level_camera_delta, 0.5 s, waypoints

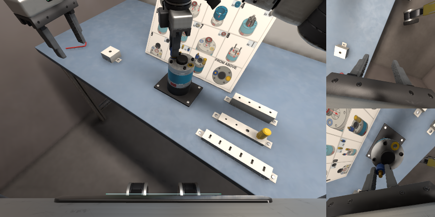R 34 279 396, -1 100 0, 18 0 -98, 22. L -239 227 340, 0 100 0, -44 0 -90, 59. Base. Head 0 57. Camera 439, 0 84 54, 100 0 0

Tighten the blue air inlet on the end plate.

R500500500500532500495 L500500500 E500500
